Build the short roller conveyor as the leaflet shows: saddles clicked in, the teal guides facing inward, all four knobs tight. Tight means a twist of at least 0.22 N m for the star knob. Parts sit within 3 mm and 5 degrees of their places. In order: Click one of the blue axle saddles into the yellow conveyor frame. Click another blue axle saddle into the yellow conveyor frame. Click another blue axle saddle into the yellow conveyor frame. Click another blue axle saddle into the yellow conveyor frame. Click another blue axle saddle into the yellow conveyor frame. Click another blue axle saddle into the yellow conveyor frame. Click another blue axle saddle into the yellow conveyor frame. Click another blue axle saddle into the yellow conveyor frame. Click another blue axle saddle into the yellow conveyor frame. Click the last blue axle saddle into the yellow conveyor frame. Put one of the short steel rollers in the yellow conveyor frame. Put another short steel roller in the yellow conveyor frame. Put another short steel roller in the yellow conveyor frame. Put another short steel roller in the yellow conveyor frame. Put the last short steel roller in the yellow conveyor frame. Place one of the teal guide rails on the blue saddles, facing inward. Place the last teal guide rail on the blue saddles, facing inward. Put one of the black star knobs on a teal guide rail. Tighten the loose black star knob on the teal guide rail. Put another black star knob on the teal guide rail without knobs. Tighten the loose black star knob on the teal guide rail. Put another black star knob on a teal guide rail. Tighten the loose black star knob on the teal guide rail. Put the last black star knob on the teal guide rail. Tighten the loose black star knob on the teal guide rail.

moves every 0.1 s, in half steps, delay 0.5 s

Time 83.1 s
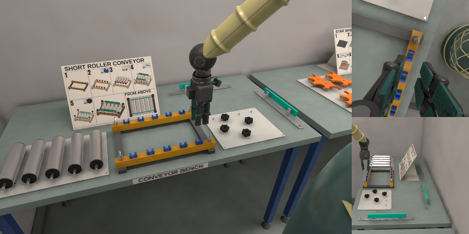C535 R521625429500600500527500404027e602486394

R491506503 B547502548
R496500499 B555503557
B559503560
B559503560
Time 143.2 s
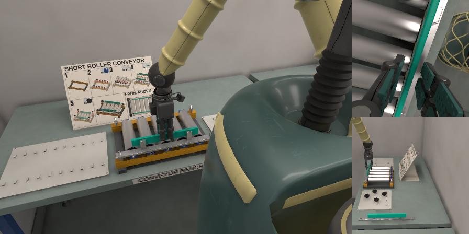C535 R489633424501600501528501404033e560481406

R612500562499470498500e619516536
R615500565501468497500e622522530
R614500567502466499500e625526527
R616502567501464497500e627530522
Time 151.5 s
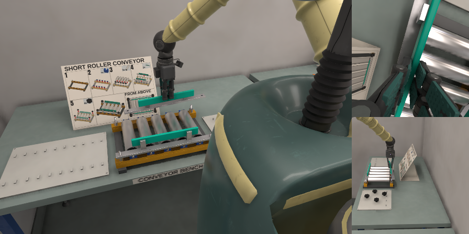C535 R484627475501600500531500405010e569497430

hold
hold
hold
hold
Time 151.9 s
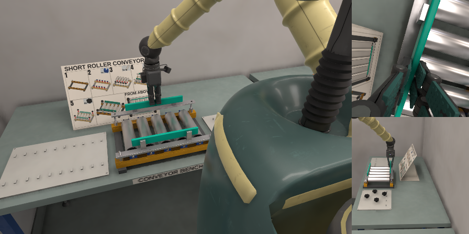C535 R475631473500600500526500404010e560500430

R500498500
R501498502
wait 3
R500498494
R500500489
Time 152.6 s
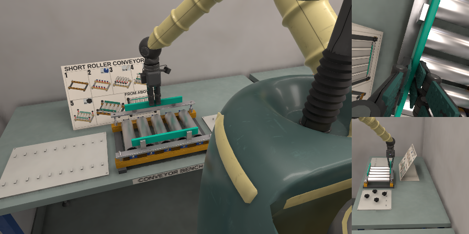C535 R475631473500600500527500404010e560500430

R501500491
R501502496
R500510500
R500516500
hold
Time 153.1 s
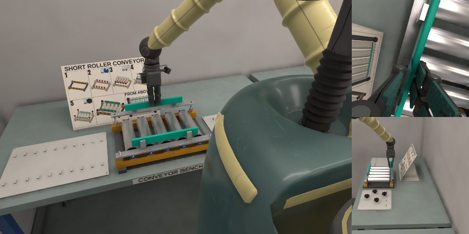C535 R475631473500600500527500404010e560499430

R499500498
hold
hold
R499506503
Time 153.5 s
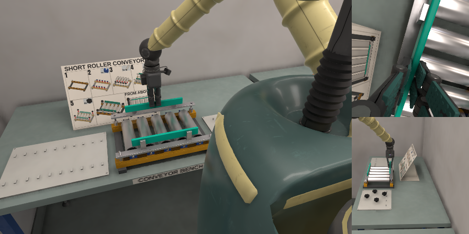C535 R476633472500600500527500404010e559500430

R499516504
R501516504
R503510501
R502504499
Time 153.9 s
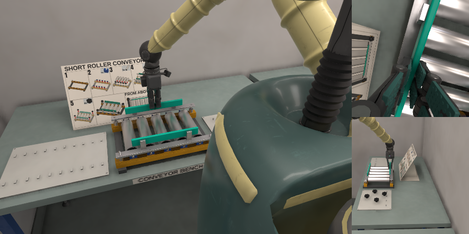C535 R475634472500600500527500404010e559500430

R502502495
R502502493
R502502495
R500500500
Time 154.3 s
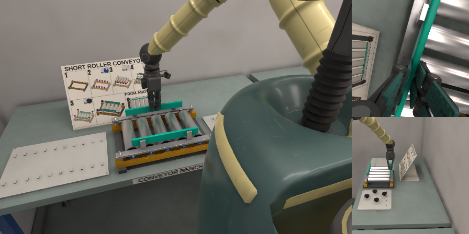C535 R475637472500600500527500404010e558502431

R499502504
R499504504
R502504499
hold
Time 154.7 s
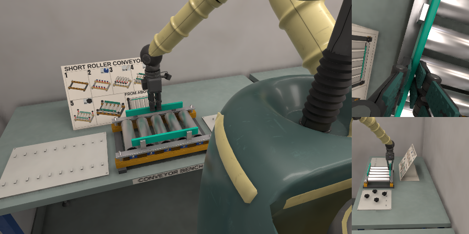C535 R476638472500600501527501404010e558502431

hold
hold
hold
R500506500499500498520
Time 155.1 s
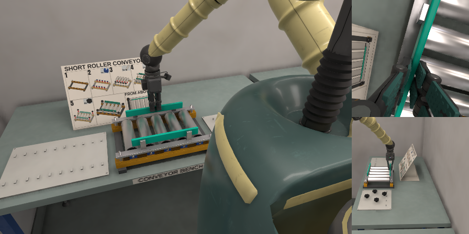C535 R476638472500600500527500404010e558503431

hold
R500504500
hold
R499494498
R499474498
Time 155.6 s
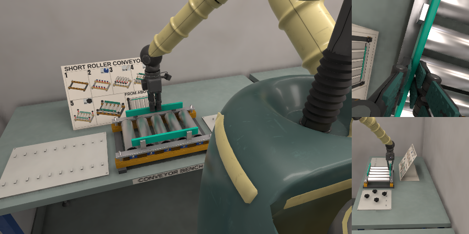C535 R476638472500600501527501404010e558503431

R506450500500498500518
R540440492500494500500
R576444485500486500500
R606462481500480500500
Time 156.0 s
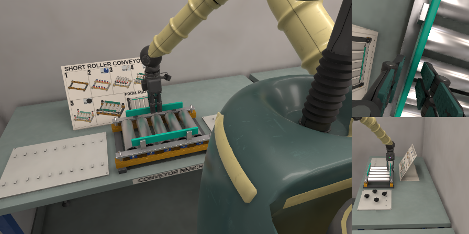C535 R476639472501600500527500404030e557503431

R623480481498474501500
R631494480498470501500
R633500480499468498500e623482498
R633502480499466498500e624488496
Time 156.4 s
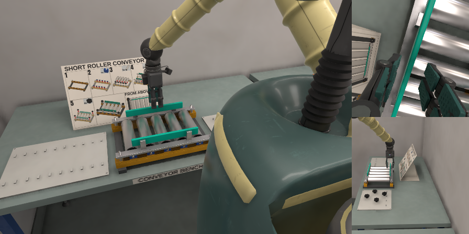C535 R481629471501600501530500405048e568495428

R634502481499466498500e624492491
R631502480499466498500
R625510480499466498500
R611540483499468498500
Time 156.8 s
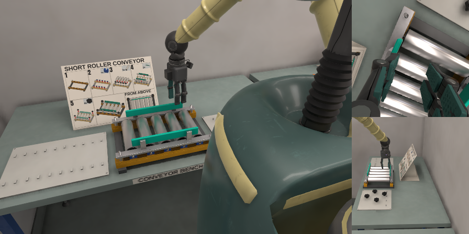C535 R508625468500600501549501413048e593488427

R593572486499472498500
R561594491499478498500
R532598495499484498500e483540547
R514580497499490498500
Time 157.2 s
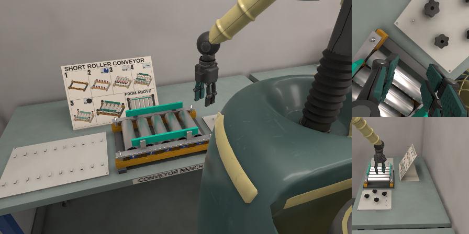C535 R536625464499600501569501428048e620487425

R504556499
R500526500
R499506498
R497500499
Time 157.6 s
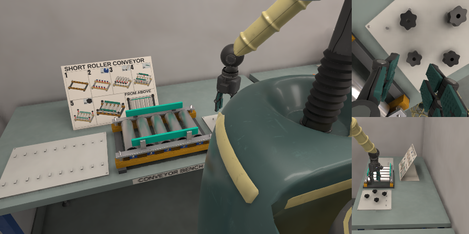C535 R554641462499600500582501442048e626494432

hold
hold
hold
hold
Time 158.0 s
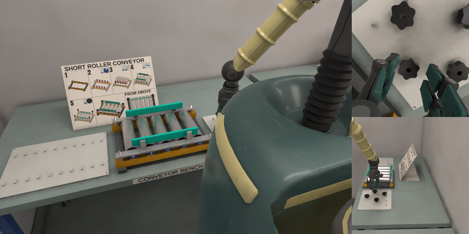C535 R555652462500600500583500445048e622497435

hold
hold
R497512497
R496524495
